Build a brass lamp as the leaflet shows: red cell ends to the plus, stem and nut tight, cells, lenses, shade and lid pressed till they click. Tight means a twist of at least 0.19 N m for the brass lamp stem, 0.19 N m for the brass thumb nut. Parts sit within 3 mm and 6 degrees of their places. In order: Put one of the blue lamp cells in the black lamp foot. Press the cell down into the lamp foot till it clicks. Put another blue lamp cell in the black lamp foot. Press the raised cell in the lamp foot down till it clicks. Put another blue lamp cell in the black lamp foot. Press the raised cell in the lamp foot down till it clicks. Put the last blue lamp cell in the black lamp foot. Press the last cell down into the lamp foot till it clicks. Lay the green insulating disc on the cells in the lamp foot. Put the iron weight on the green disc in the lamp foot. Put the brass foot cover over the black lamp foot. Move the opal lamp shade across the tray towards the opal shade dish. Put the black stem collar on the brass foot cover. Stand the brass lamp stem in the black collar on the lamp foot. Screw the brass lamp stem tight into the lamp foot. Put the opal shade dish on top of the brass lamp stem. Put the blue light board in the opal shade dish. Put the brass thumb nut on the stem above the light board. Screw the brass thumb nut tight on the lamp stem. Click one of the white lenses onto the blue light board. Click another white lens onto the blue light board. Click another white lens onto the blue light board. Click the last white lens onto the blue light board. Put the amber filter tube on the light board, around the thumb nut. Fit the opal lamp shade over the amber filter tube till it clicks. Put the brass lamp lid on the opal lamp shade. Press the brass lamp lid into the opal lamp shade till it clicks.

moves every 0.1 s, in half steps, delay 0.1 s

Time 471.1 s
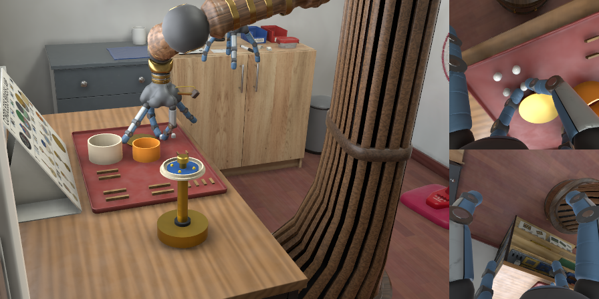C525 R515630755500600500509500400196t500390679i609500679m500609679r391500679e586501804 L457665633500600500570500429012t500516679i642500661m500485679r354500657e484559538

L504498498t500496497i501500499m500506496r503500502e496494506
L504490496i498500502r506500505
L502468496t500495498i496500503m500507497r508500506
L504446488500498500500i496500503r508500506
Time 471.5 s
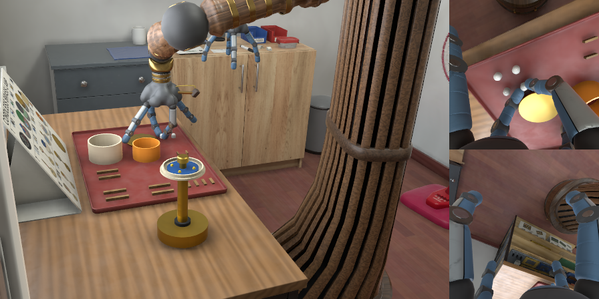C525 R515630755500600500509500400196t500390679i609500679m500609679r391500679e586501804 L458663633500600500570500429010t500515678i640500663m500486678r358500661e483557538

L508432464500494500500r508500506e504460462
L510430436500492500500i495500504r508500505e514452438
L516442416500490500500i495500504r508500505e528460420
L518454406500488498500i497500502r506500504e538470414
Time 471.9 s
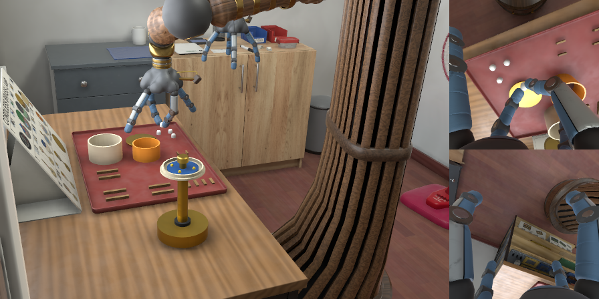C525 R515630755500600500509500400196t500390679i609500679m500609679r391500679e586501804 L459649623499600500574501432010t500515679i635500667m500486679r369500668e485549529

L518464400500488498500i501500499e544474416
L518468398500488498500e550468414
L520470398498488498500
L520470398498488498500
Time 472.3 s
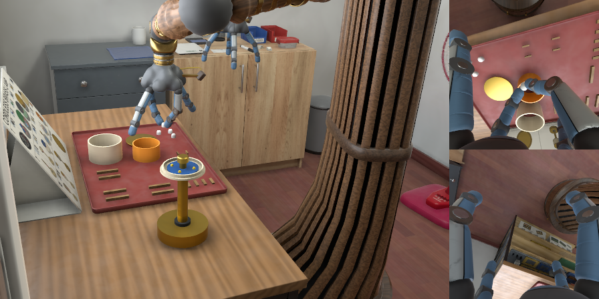C525 R515630755500600500509500400196t500390679i609500679m500609679r391500679e586501804 L463641602499600501580501439010t500515679i631500670m500486679r373500671e496542509

L518468398500488500500e564472426
L518468398500488500500e568466428
L520470396498488498500e570462432
L520470398498488498500e574466436
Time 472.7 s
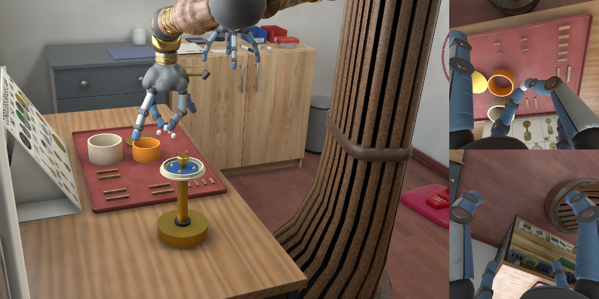C525 R515630755500600500509500400196t500390679i609500679m500609679r391500679e586501804 L467634579499600501585501447010t500515679i631500670m500486679r373500671e511535491

L518468400500488500500e578468442
L518468400500488500500e580470448
L518470398498488498500e578468452
L520470398498488498500e578468460
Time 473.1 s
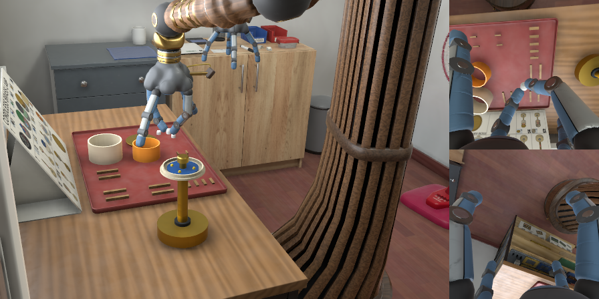C525 R515630755500600500509500400196t500390679i609500679m500609679r391500679e586501804 L471627557499600500589501455010t500515679i631500670m500486679r373500671e529528478

L520470398500488500500e582466464
L520468400500488500500
L518468398500488500500
L518470400500488500500
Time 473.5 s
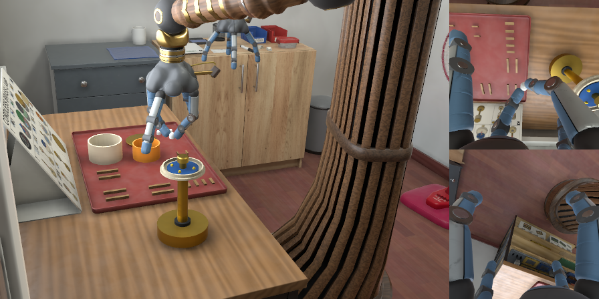C525 R515630755500600500509500400196t500390679i609500679m500609679r391500679e586501804 L476620535499600501593501463009t500515679i631500670m500486679r373500671e549520469

L520470400498488498500e570470484
L520470400498488498500e566470488
L518470400498488500500e566478490
L518474400498488500500e558482494
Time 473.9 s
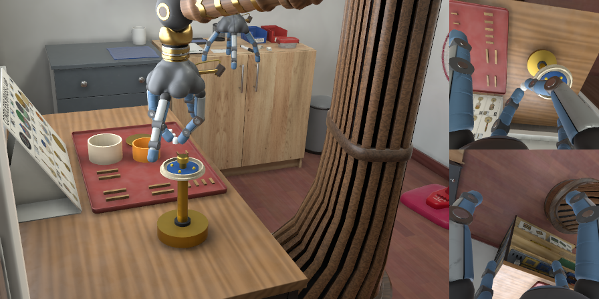C525 R515630755500600500509500400196t500390679i609500679m500609679r391500679e586501804 L480614512500600500596500472009t500515679i631500670m500486679r373500671e566515465

L520488404500490500500e552490496
L516504416500492500500e542500496
L510524448
L504532480498498500500
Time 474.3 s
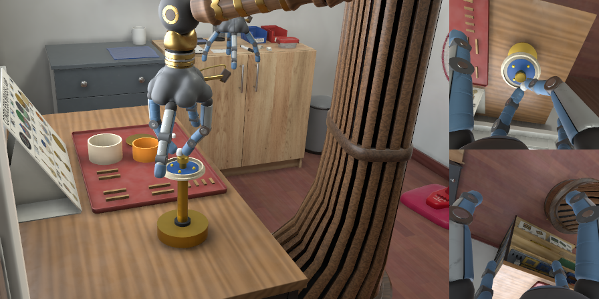C525 R515630755500600500509500400196t500390679i609500679m500609679r391500679e586501804 L483613493500600501598500479009t500515679i631500670m500486679r373500671e579513464

L502522496
hold
hold
hold
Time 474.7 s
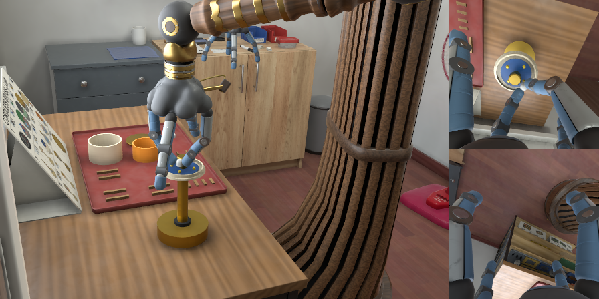C525 R515630755500600500509500400196t500390679i609500679m500609679r391500679e585502804 L483617491500600500598500479009t500515679i631500670m500486679r373500671e579516464

hold
L502504500
L502508502t500492495m501511494
L502510502t500488493i503500498m501517490r503500502
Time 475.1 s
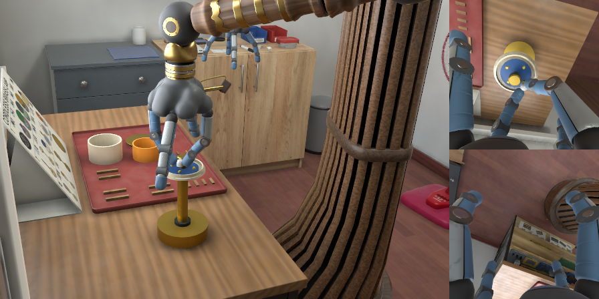C525 R515630755500600500509500400196t500390679i609500679m500609679r391500679e585501804 L483618491500600500598500479009t500515679i631500670m500486679r373500671e579516464

L504510502t500488493i501500499m501518489r506500503
L504508500t500488493i499500500m501520488r506500503
L502508500t500491494m501515491r505500502
L502510500t500495497i497500502m501508495r501500500
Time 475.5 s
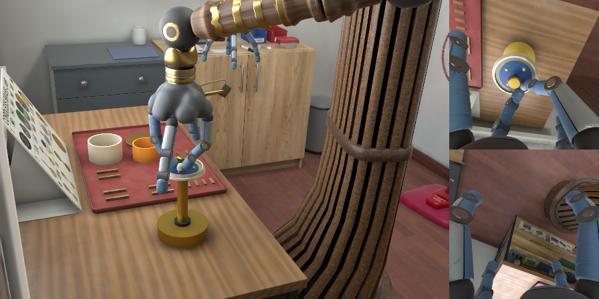C525 R515630755500600500509500400196t500390679i609500679m500609679r391500679e585501804 L483620491500600500598500479007t500514678i631500670m500487679r379500674e579517463

L502510502t500496498i498500501m501506497r494500497
L502510500i500500499r490500495
L502510500i503500498m501507496r490500495
Li505500497m501508496r493500496
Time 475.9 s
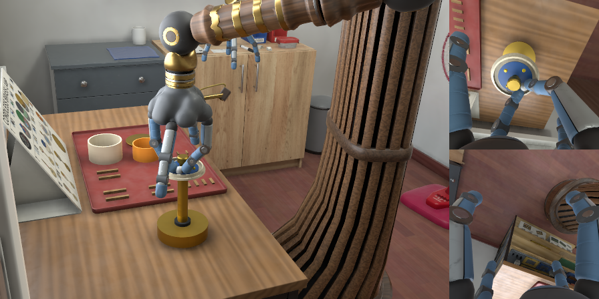C525 R515630755500600500509500400196t500390679i609500679m500609679r391500679e585501804 L483622491500600500598500479008t500514678i629500670m500486679r372500671e579519463

Lt500497498i502500499m501506497r497500498
L502504502t500499499i498500501m500502499r502500501
L502500502t500501500i496500502m500499500r504500502
L504498500t500501500m500499500
L504496500t500502500m500498500
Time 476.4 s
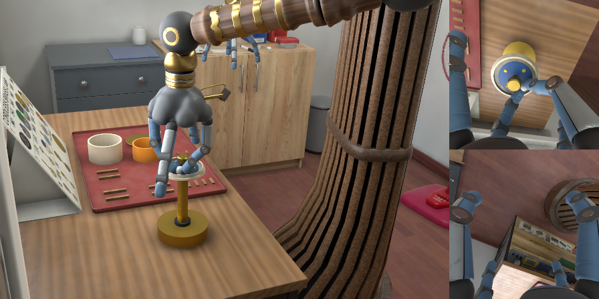C525 R515630755500600500509500400196t500390679i609500679m500609679r391500679e585502804 L483622491500600500598500479010t500515678i630500670m500485679r370500670e579519463

Lt500503500m500498500
Lt500506500i503500498m500494500r497500498
Li510500493m500494500r490500493
Lt500503501i512500492r488500491
